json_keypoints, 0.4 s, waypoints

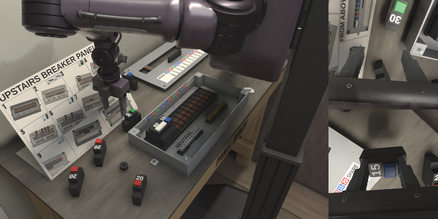R 338 -640 925, 0 -1 -100, -86 -52 0, 43. L 425 130 945, 0 0 -100, -100 2 0, 59. Base. Camera -56 716 1572, 34 -68 -65, -90 -44 -1
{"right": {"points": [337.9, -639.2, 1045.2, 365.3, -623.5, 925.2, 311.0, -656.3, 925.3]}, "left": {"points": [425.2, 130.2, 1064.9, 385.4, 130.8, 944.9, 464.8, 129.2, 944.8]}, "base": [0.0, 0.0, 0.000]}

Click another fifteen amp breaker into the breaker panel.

{"right": {"points": [333.4, -577.5, 1066.9, 337.7, -551.4, 946.9, 327.8, -604.1, 947.0]}, "left": {"points": [424.9, 130.3, 1064.9, 385.2, 130.9, 944.9, 464.6, 129.3, 944.9]}, "base": [-0.1, 0.0, 0.000]}
